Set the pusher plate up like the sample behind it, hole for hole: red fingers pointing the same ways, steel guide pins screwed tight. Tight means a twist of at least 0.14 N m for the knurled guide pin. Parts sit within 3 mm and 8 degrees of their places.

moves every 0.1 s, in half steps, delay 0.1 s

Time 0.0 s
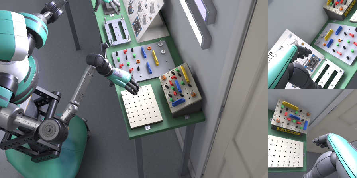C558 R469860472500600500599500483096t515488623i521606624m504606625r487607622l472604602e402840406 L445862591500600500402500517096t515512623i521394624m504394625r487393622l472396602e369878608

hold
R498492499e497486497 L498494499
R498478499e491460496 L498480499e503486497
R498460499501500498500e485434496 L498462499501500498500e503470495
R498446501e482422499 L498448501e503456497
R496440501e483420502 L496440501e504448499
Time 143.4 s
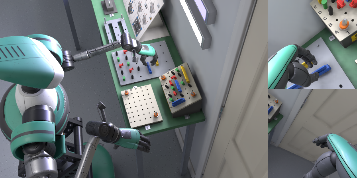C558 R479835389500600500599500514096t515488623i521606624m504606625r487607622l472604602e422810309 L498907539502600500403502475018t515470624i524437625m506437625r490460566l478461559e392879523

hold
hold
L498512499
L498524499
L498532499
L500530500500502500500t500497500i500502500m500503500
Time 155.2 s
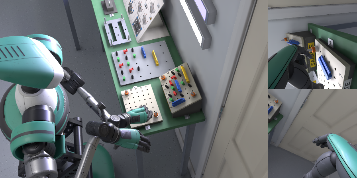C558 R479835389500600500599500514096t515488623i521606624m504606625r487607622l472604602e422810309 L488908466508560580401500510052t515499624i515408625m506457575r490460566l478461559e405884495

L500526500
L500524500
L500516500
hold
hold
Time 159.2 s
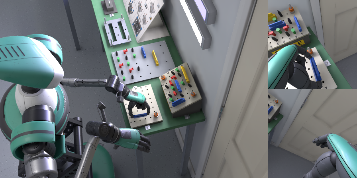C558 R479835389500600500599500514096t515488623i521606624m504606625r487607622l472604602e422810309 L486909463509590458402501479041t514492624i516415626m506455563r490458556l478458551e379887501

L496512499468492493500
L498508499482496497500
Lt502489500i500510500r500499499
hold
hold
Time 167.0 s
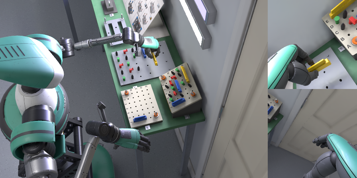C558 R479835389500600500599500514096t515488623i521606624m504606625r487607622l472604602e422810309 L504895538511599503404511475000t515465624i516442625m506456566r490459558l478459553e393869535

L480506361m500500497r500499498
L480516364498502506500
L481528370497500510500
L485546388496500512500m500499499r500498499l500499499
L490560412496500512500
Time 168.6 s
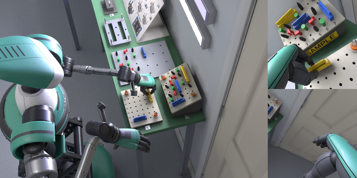C558 R479835389500600500599500514096t515488623i521606624m504606625r487607622l472604602e422810309 L497911495505600501404505474001t515465624i516442625m506455562r490457556l478458551e393881517

L500512500
L500510500
hold
L500502500
hold
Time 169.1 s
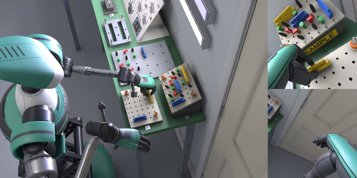C558 R479835389500600500599500514096t515488623i521606624m504606625r487607622l472604602e422810309 L497913495506600501404506473001t515465624i516442625m506455562r490457556l478458551e392882516

L500500500
Lt501493498i501507498
Lt500498499i500502499
L500500500500502500500t500501500i500499500
Lt500501500i500499500
Lt500502500i500498500
L500498500t500502500i499498500
L500494500t500502500i499498500
L500480500i499497500m500500502r500501502l500501501
L498466503502502501500i500498500m500503504r500504503l501503503
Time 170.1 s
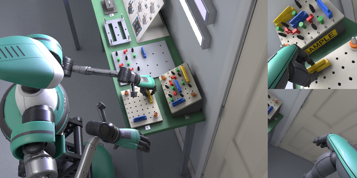C558 R479835389500600500599500514096t515488623i521606624m504606625r487607622l472604602e422810309 L498913495506600501404506474006t515468624i515439625m506455562r490457556l478458551e392882516

L491454516499512504500m500501505r500501505l500501504
L484452531497526508500m500501508r500501504l501502504
L474462551496550509500r500500507l501501506
L466476565494570511500m500499504
L460486572491582508500t500501500m500500502
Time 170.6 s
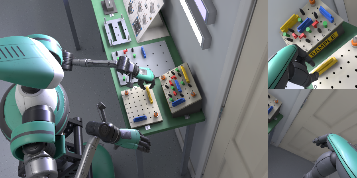C558 R479835389500600500599500514096t515488623i521606624m504606625r487607622l472604602e422810309 L494903500501600499400501492007t515468624i516437625m506457571r490459562l479461556e391877525

L459490574491584506500m500500502
L459494574490584500500e482450554
L460496572491582498500m500500502e493462535
L460500572492582494500e505470526
L459504574494582491500e514476521
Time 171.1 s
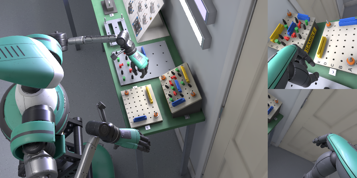C558 R479835389500600500599500514096t515488623i521606624m504606625r487607622l472604602e422810309 L484901518495600495420499560007t515469624i516437625m506457574r490460566l479461559e386864542

L458514571496578489500
L461518564498566489500
L472526544499542492500
L483528525501520496500
L493520510501506498500
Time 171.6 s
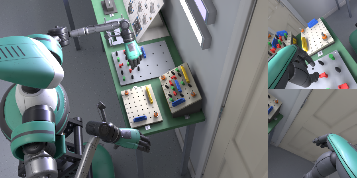C558 R479835389500600500599500514096t515488623i521606624m504606625r487607622l472604602e422810309 L475904534501600494467506594007t515469624i516437625m507457574r490460566l479461559e388859546

L498508503
hold
hold
L498510499
L498520499
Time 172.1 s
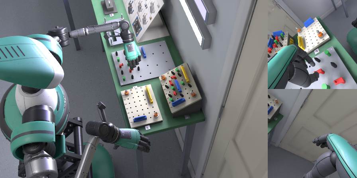C558 R479835389500600500599500514096t515488623i521606624m504606625r487607622l472604602e422810309 L474907535502600494470506595007t515469624i516437625m507457574r490460566l479461559e388860545

L498526499
L500524500t500499500i500503500
L500520500t500496500i500505500
L500516500i500505500
Li500505500
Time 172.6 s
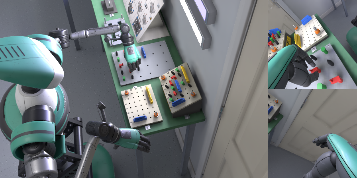C558 R479835389500600500599500514096t515488623i521606624m504606625r487607622l472604602e422810309 L474913535502600494470506595004t515467624i516440626m507457574r490460566l479461559e388861544

Lt500497500i501505500
Lt500497500i501506500
Lt500499500i500503499
Lt501494498i501507497m500500498r500500499l500500499
Lt502490496i502510495m500500497r500500497l500500497
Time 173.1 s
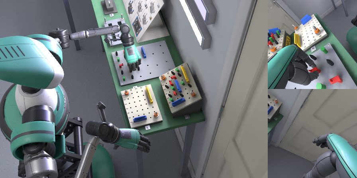C558 R479835389500600500599500514096t515488623i521606624m504606625r487607622l472604602e422810309 L474913535502600494470506595001t515466625i516444626m506457574r490460566l479461559e389861544

L500498500t502488496i502510496m500500497l501500497
L500484500i502511496m500500497r500500497
L500468500t501489497m500500497r500500497l501499497
L501450498m500500497
L500440493501496498500m500500497r500500497
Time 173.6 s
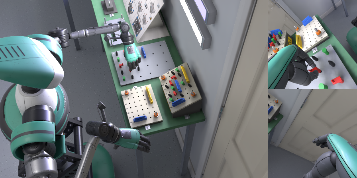C558 R479835389500600500599500514096t515488623i521606624m504606625r487607622l472604602e422810309 L474909535502600495470506595000t515465624i517445625m507456570r490460561l479461555e388861545

L501446476501482496500m500500497r500500497l500500498
L502462454502466491500
L504478432500444490500m500500497r499499498l500499498
L505486421498428489500
L504494415496418489500e426532461
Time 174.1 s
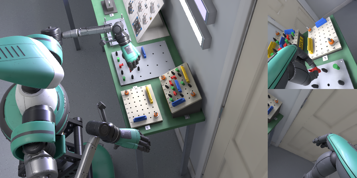C558 R479835389500600500599500514096t515488623i521606624m504606625r487607622l472604602e422810309 L475899525509600498444507582000t515465624i517445625m507456565r490459558l479460552e379860546

L506498414494416491500m500499498r500499499l500499499e441546445
L507502412494416495500e463562426
L508506413491416498500e487576405
L510510414492414501500r500499499e507584382
L510514417494416505500e526580367
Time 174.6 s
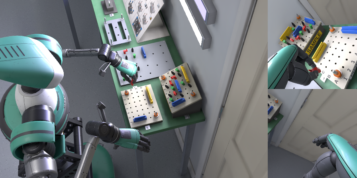C558 R479835389500600500599500514096t515488623i521606624m504606625r487607622l472604602e422810309 L477900503514599501404513524000t515465624i517445625m507455563r490458557l478459551e367872530

L511522423496424509500e537562370
L509532432496438512500
L506536452498460509500
L504534475499480504500
L502522491500494503500
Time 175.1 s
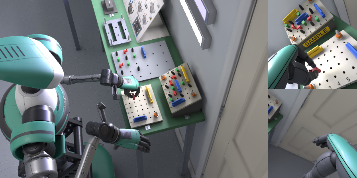C558 R479835389500600500599500514096t515488623i521606624m504606625r487607622l472604602e422810309 L478906487507600502405507471000t515465624i517445625m507455563r490458556l478459551e373886502

hold
hold
hold
hold
L500502500
L502504501500500497500
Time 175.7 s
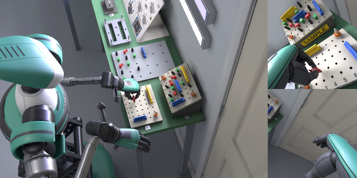C558 R479835389500600500599500514096t515488623i521606624m504606625r487607622l472604602e422810309 L479908487506600502405506470000t515465624i517445625m507455563r490458556l478459551e374886501

L502508501
L500510500
L500512500
L500512500
L500508500
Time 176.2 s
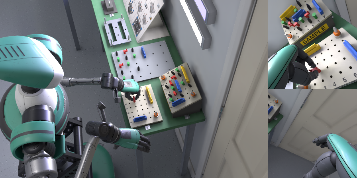C558 R479835389500600500599500514096t515488623i521606624m504606625r487607622l472604602e422810309 L479910487507600502405507470000t515465624i517445625m507455563r490458556l478459551e373886501

hold
hold
L500500500500502500500t502492498i501507498
Lt500498499i500502499
Lt500501500i500499500
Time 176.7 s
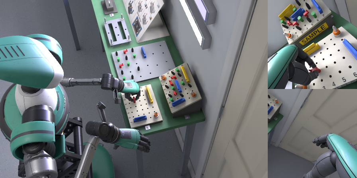C558 R479835389500600500599500514096t515488623i521606624m504606625r487607622l472604602e422810309 L479912487507600502405507470000t515465624i516444625m507455563r490458556l478458551e372886501

Lt500502500
Lt500502500i500498500
L497496500t500503500i500498500
L497482500t500503500i499497500
L499466502t500502500i499496500m500500502r500501502l500501501
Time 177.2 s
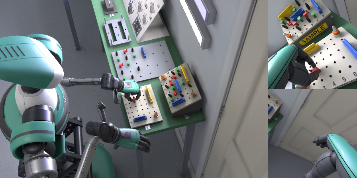C558 R479835389500600500599500514096t515488623i521606624m504606625r487607622l472604602e422810309 L478911487507600502405507471005t515468624i516442625m507455563r490458556l478459551e372886501

L496456512500496500500i499496500m500500504r500503503l501503503
L491454528499486502500m500501504r500502506l500502505
L483464552499464502500m500501507e505502494
L477476570500444503500r500500503e505500506
L474490581502432501500m499499504r500500502l500499503e506502502
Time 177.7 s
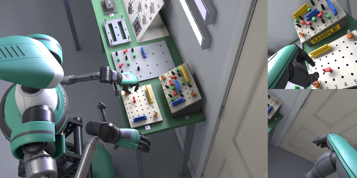C558 R479835389500600500599500514096t515488623i521606624m504606625r487607622l472604602e422810309 L476901494506600502411507455008t515469624i515437626m507456569r490460562l478461556e374886500

L473494585502426501500m499500502r500500502e513502503
L473500585502422501500m500500502r500500502l501500502e520502503
L473498585502422501500m500500502r500500502e527502501
L473500585502422501500m500500502r500500502l500500501e533502503
L473502585500422503500l500500501e539500505
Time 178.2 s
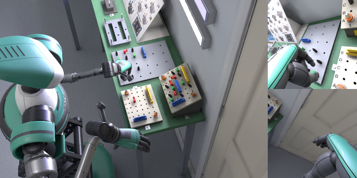C558 R479835389500600500599500514096t515488623i521606624m504606625r487607622l472604602e422810309 L469900515503600505456506410008t515469624i515437626m506456573r490460565l479461558e377887501

L474502586502422501500e544500501
L474504586502424501500e546500492
L474514583502432501500e540500493
L477522576500442500500e534500491
L483528555502462501500e519500492
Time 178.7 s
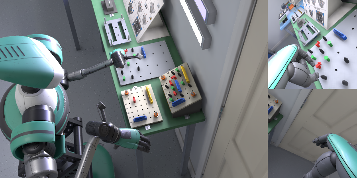C558 R479835389500600500599500514096t515488623i521606624m504606625r487607622l472604602e422810309 L462902537499600506518506402008t515469624i515437626m506456574r490460566l479460559e387887501

L490530530502482501500
L496518512
L498508503500500500500
hold
hold
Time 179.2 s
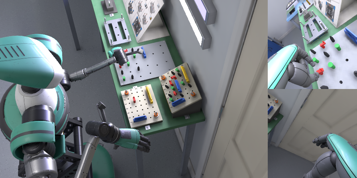C558 R479835389500600500599500514096t515488623i521606624m504606625r487607622l472604602e422810309 L460907543498600506530506405008t515469624i515437626m506456574r490460566l479460559e389887499

L500508500
L500518500
L500526500
L500526500t500498500i500503500
L500522500t500496500i500505500
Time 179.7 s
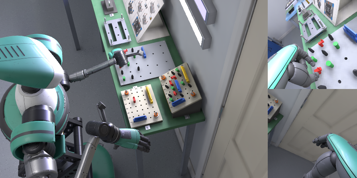C558 R479835389500600500599500514096t515488623i521606624m504606625r487607622l472604602e422810309 L460911543498600506530506405008t515469624i515437626m506456574r490460566l479460559e388887499

L498516499i500506500
Lt500496500i501506500
Li501506500
Lt500501500i500502499
Lt501496499i501506498m500500499
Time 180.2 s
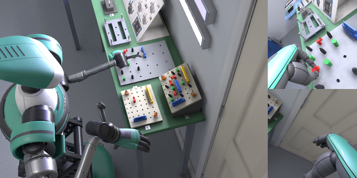C558 R479835389500600500599500514096t515488623i521606624m504606625r487607622l472604602e422810309 L460913543498600506530506405001t515466624i516444626m506456574r490460566l479460559e387887498

Lt501491497i501509496m500500497r500500497l500500498
Lt501488496i502510496l501500497
L500498500m500500497r500500497
L500486500t501489497i502511497m500500497r500500497l501499498
L502470501i502511496m500500497r500500497l500500498
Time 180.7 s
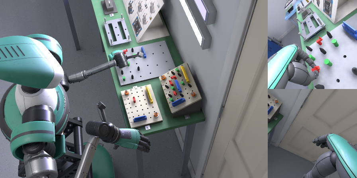C558 R479835389500600500599500514096t515488623i521606624m504606625r487607622l472604602e422810309 L460913543498600506530506405000t515465624i517445625m506456571r490460563l479460557e387887498

L501456498500502500500m500500497l500500498
L502450494500506503500m500500497r500500497l500500498
L509456482499522504500
L516466469498540506500m500500497r500499497l500499498
L520478460495564506500e471498528
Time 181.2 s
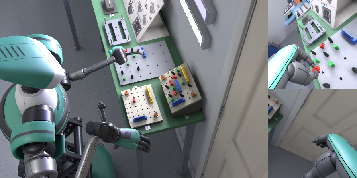C558 R479835389500600500599500514096t515488623i521606624m504606625r487607622l472604602e422810309 L461903540497600506520506402000t515465624i517445625m506456567r490460559l479460554e389887500

L521486456494582508500m500500497l500499498e455494536
L521494453492592507500m500499498r499499499e445492539
L521496453492596504500
L521498453489596502500
L522498454489596502500t502489496m500500499r500498499
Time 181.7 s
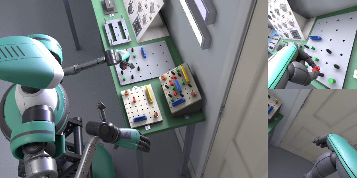C558 R479835389500600500599500514096t515488623i521606624m504606625r487607622l472604602e422810309 L467900529495600504448501414000t515465624i517445625m506455563r490459557l478459551e379885508

L524500453488598499500
L524500453490598497500
L521498453488596496500
L520500455488596496500
L521500456489596494500
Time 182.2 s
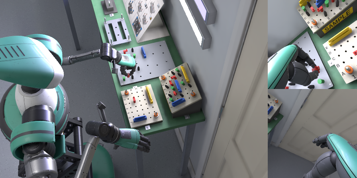C558 R479835389500600500599500514096t515488623i521606624m504606625r487607622l472604602e422810309 L472900516495600500402495482000t515465624i517445625m506455563r490457556l478459551e371880519

L524500455489596494500
L522502454490596493500
L522504454490596493500
L522508454492596491500e569486522
L524510455494594491500e578492507
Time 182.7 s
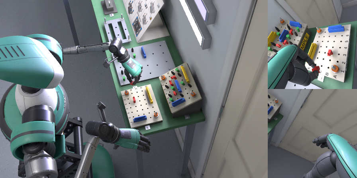C558 R479835389500600500599500514096t515488623i521606624m504606625r487607622l472604602e422810309 L478901504498600496422500562000t515465624i517445625m506455563r490457556l478459551e379873532

L521518456494582491500
L519524459496566492500
L513530470499542494500
L508526483501520496500
L502516494500506497500
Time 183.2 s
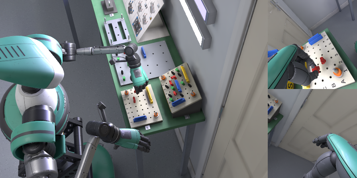C558 R479835389500600500599500514096t515488623i521606624m504606625r487607622l472604602e422810309 L483907495501600495468505595000t515465624i517445625m506455563r490457556l478459551e396872532

hold
L500500500500500500500t503489497
hold
hold
L501502498500498500500
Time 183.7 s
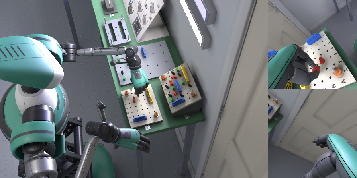C558 R479835389500600500599500514096t515488623i521606624m504606625r487607622l472604602e422810309 L483908494502600495470505595000t516465624i517445625m506455563r490457556l478459551e396872531

L501504498
L501506498500498500500
L500510500
L500512500
L500512500
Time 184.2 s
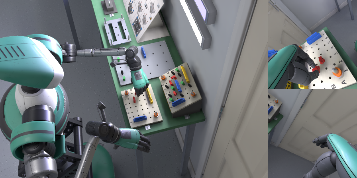C558 R479835389500600500599500514096t515488623i521606624m504606625r487607622l472604602e422810309 L483910494502600495469506595000t517465624i517445625m506455563r490457556l478459551e396873530

L500508500
hold
L500502500
hold
Lt501489497i501509497
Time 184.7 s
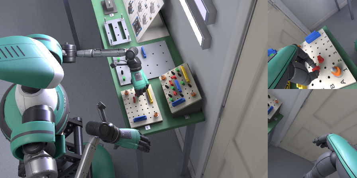C558 R479835389500600500599500514096t515488623i521606624m504606625r487607622l472604602e422810309 L483911494502600495469505595000t517465624i517445625m506455563r490457556l478459551e396873530

Lt500495499i500505499
L500498500500502500500t500501500i500500499
Li500500499
L500500500500502500500t500502500i500499500
L499500502t500502500i500498500
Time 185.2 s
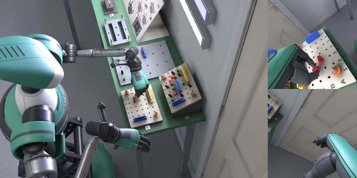C558 R479835389500600500599500514096t515488623i521606624m504606625r487607622l472604602e422810309 L483911494502600495470505595002t516467624i517444625m506455563r490457556l478459551e396873530

L499498502t500503500i500497500
L499490502
L499476502t500499500m500500502r500501502l500501503
L497470510500494500500t500501500i499495500m500501507r500502506
L492472527500486500500t499501500m500501505r500501504l501503504
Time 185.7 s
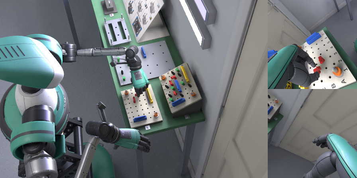C558 R479835389500600500599500514096t515488623i521606624m504606625r487607622l472604602e422810309 L483908495502600495470505595006t516469624i517440625m506455564r490458557l478459553e397872531

L488482546500468500500i499497500m500502506r500501503l501501505
L484492563502448501500i499499500m500502504r500502504
L482498577502434501500m500501504
L481498581502428501500r500501503l500500502e420500502
L482500577502430501500m500499502r500500502e430504492
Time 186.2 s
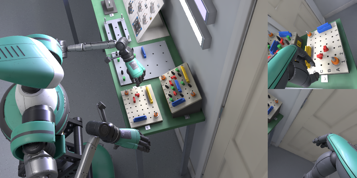C558 R479835389500600500599500514096t515488623i521606624m504606625r487607622l472604602e422810309 L480905509503600496435505576008t515470624i515436625m506458572r490461564l479461558e385871535

L482502569502438501500e441504488
L485504556502454501500r500499501
L490508540502474501500m500499501r500499501
L495510524502490501500m500499501
hold
